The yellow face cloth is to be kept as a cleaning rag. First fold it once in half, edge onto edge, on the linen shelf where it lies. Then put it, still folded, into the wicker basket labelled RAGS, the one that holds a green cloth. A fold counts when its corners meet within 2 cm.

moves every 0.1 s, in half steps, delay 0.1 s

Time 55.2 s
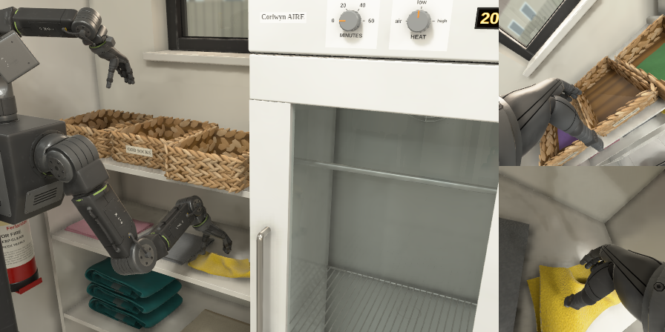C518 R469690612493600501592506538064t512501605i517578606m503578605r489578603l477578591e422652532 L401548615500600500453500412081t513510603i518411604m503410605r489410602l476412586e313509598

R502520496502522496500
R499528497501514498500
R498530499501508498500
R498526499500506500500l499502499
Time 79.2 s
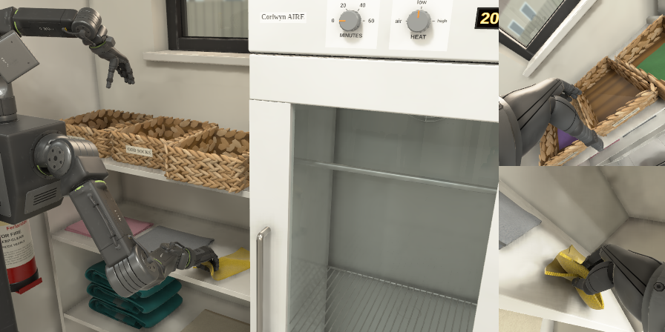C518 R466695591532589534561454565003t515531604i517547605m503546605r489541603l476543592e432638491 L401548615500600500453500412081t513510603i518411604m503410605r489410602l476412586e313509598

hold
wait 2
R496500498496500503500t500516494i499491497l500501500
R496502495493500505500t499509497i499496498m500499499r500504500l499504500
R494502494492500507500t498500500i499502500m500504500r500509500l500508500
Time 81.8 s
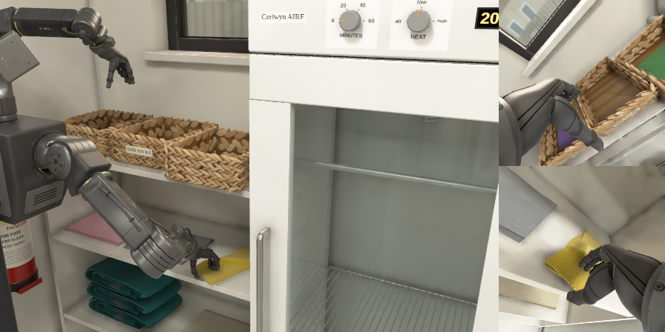C518 R462695586508599508568489573049t512509605i518570605m503570605r489570602l477572592e447627495 L401548615500600500453500412081t513510603i518411604m503410605r489410602l476412586e313509598

R494472494m500504500l500502499
Rl500503499
R496492498
hold
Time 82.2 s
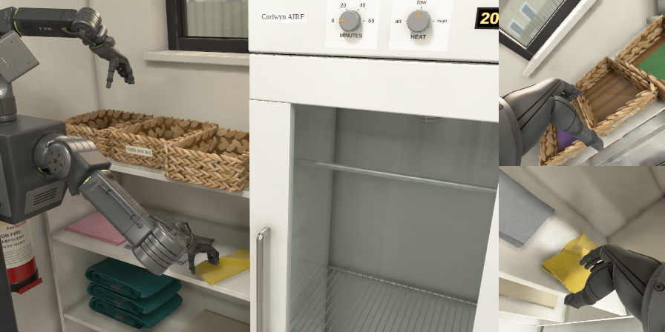C518 R461690585508599508568489573061t513503605i518576606m503576605r489577602l477575592e448624493 L401548615500600500453500412081t513510603i518411604m503410605r489410602l476412586e313509598

hold
R496502498499500502500
R496510498
R497518501
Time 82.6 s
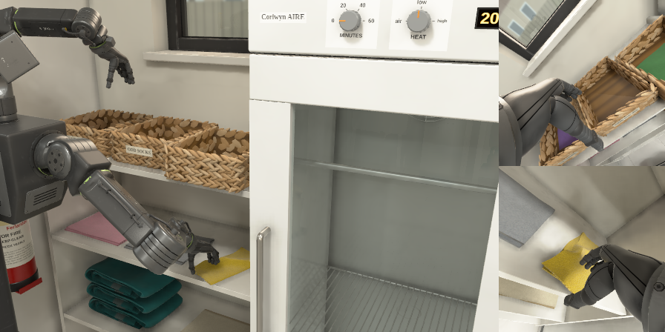C518 R461690585507599508568489573061t513502605i518576605m503576605r489577602l477578591e449624493 L401548615500600500453500412081t513510603i518411604m503410605r489410602l476412586e313509598

R497524501500502500500
R496528500499502502500
R496528498
R496524498497502501500e495512509
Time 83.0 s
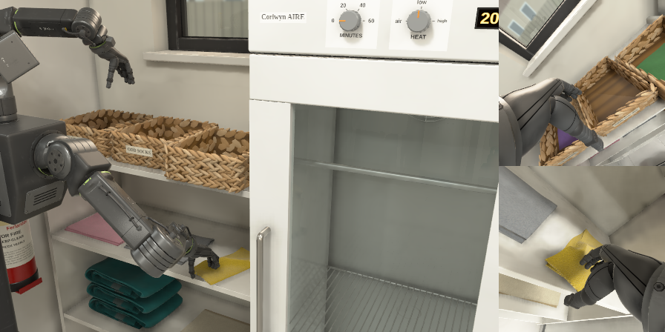C518 R461694585506600507569491572061t513502605i518576605m503576605r489577602l477578591e447626494 L401548615500600500453500412081t513510603i518411604m503410605r489410602l476412586e313509598

R496520498500502500500e496510507
R495512497505502496500
R492508493509500491500
R487508486515500485500
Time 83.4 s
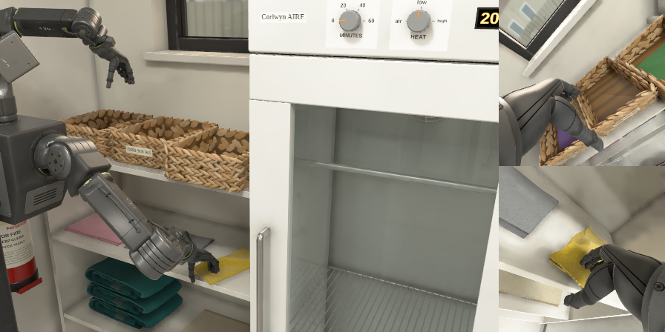C518 R461698585507599508569489571062t513502605i518577605m503577605r489577602l477578591e446628495 L401548615500600500453500412081t513510603i518411604m503410605r489410602l476412586e313509598

R483510482520500479500
R479512480525500475500i500499500
R479514480530500470500
R479514480532500470500m500498501
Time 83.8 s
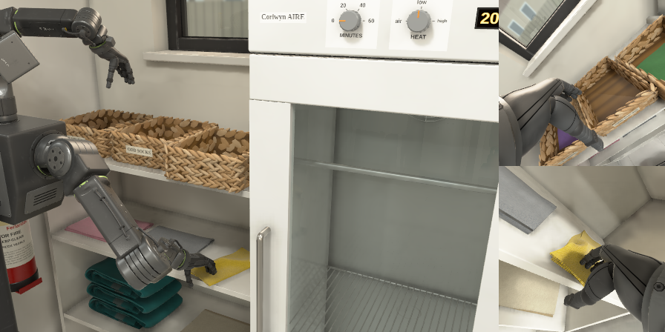C518 R459699583519596520567473569062t513502605i518577605m503578605r489577602l477578591e439632490 L401548615500600500453500412081t513510603i518411604m503410605r489410602l476412586e313509598

R482514479532500470500e407540470
R484514480530502469500m500498500e409538478
R484516483530500470500
R485516485530500470500
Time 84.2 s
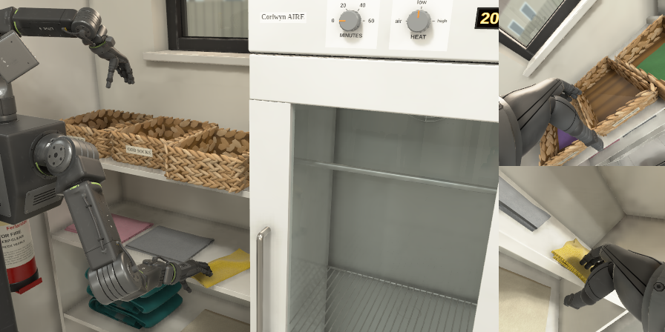C518 R457701581535586536560449562062t513502605i518576605m503576606r489577602l477578591e424638484 L400548615500600500453500412081t513510603i518411604m503410605r489410602l476412586e313509598

R485516485528500474500
R486512488523500478500
R488508493517500484500t500503500i500497500m500497500r500498500l500498501
R492502498510500490500t500504500i500498500m500499500r500494500l500495501
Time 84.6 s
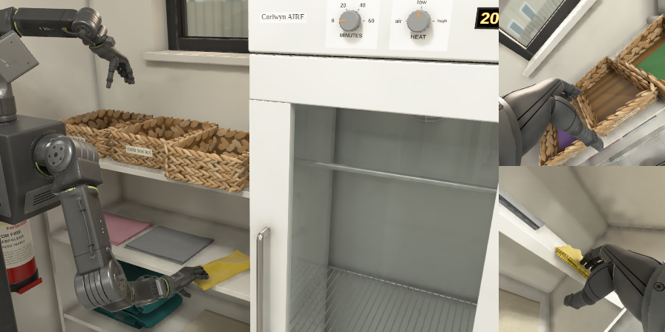C518 R455703579547574548551433553062t513502605i518577605m503577605r489577602l477578591e416643485 L401548615500600500453500412081t513510603i518411604m503410605r489410602l476412586e313509598

R497496501t500509500i500495500m500497500l500495501
R500494500t499503500i500495500m500495500r500497500
R502492501t500503500i500497500m500498500r500497500l500498500
R502492501t500509499i500494500m500496499r500496500l500497500
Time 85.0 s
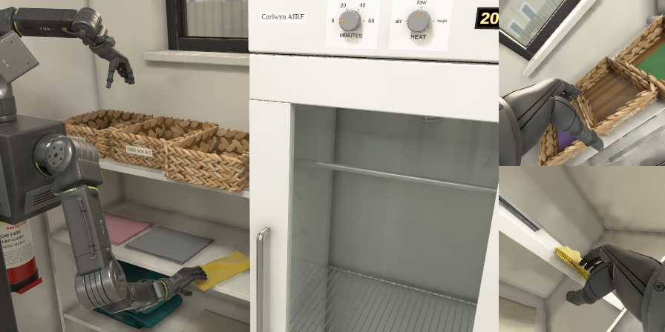C518 R455703579549571551549429551052t513508605i518573605m503574605r489572602l477573592e416643486 L401548615500600500453500412081t513510603i518411604m503410605r489410602l476412586e313509598

R501492503t500504500m500495500r500496500l500496500
R499492502t500503500i500495500m500495500r500496500l500497500
R499492502t500502500i500495500m500495500r500495500l500496500
R500490500i500495500m500495500l500496500
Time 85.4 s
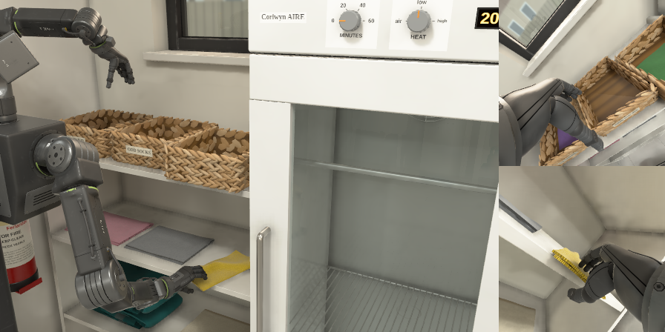C518 R456702579549571551549429551043t513513604i518569605m503569605r489567602l477568592e416643485 L401548615500600500453500412081t513510603i518411604m503410605r489410602l476412586e313509598

R500490500t500504500i500495500m500495500r500495500l500496500
R498490499i500495500m500495500r500496500l500496500
R499490497t500503500i500495500m500495500r500494500l500495500
R499490497t500503500i500495500m500495500l500496500
